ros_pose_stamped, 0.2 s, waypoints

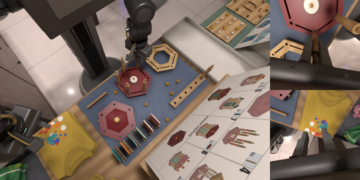R 440 -379 241, 0 0 -100, 57 -82 0, 31. L 385 78 111, 0 0 -100, -98 -18 0, 15. Base. Camera 666 -186 703, -28 23 -93, 67 74 -1
right_pose: {position: {x: 0.4403, y: -0.3795, z: 0.2412}, orientation: {x: -0.954, y: -0.301, z: 0.001, w: 0.000}}
right_gripper: {position: 0.0312}
left_pose: {position: {x: 0.3854, y: 0.0784, z: 0.1113}, orientation: {x: -0.767, y: 0.642, z: 0.000, w: 0.000}}
left_gripper: {position: 0.0147}
base: {forward: 0.0000, left: 0.0000, turn_left: 0.000}

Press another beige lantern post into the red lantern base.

right_pose: {position: {x: 0.4409, y: -0.3794, z: 0.2407}, orientation: {x: -0.954, y: -0.301, z: 0.001, w: 0.000}}
left_pose: {position: {x: 0.3856, y: 0.0794, z: 0.1047}, orientation: {x: -0.767, y: 0.642, z: 0.000, w: 0.000}}
left_gripper: {position: 0.0000}
